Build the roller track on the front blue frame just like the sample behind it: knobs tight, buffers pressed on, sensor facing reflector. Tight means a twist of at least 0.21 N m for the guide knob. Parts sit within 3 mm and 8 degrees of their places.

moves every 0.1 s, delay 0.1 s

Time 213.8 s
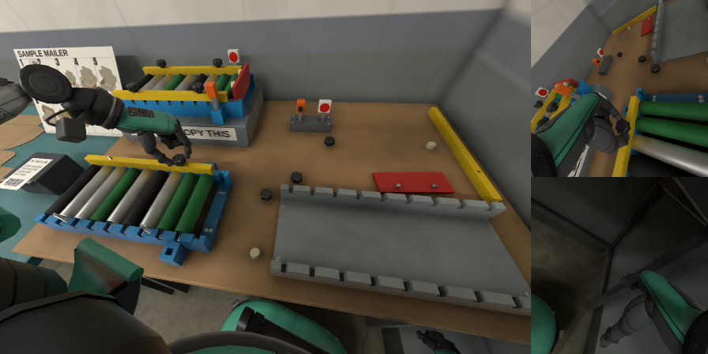C551 R580662236500600500540500592096t515488623i521606624m504606625r487607622l472604602e540575146 L442577331500600500414500450013t515472624i515432625m507456570r490459563l479460557e374532252 E524542

Lt494488498i506512497
Lt494486498i505512497
Lt495485498i504513497
Lt498485498i503513497
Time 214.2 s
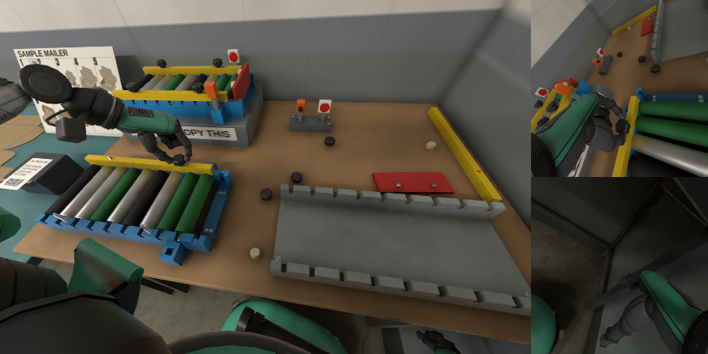C551 R580662236500600500540500592096t515488623i521606624m504606625r487607622l472604602e540575146 L442577331499600500414500450009t506469625i524434625m507456570r490459563l479460557e374532252 E524542

Lt500486498i501513497
Lt496498500i503502500
Lt495501500i504498500
Lt496503500i503497500
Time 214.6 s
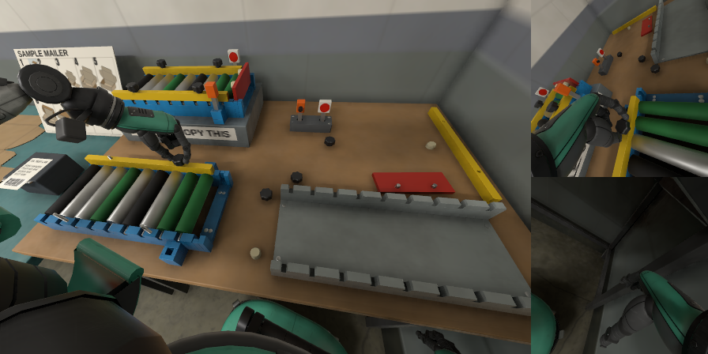C551 R581662236500600500540500592096t515488623i521606624m504606625r487607622l472604602e540575146 L442577331499600500414500450004t499466624i531438625m507456570r490459563l479460557e374532251 E524542

Lt502506500i498494500
Lt510509500i490492500
Lt517509500i484492500
Lt516506500i485495500
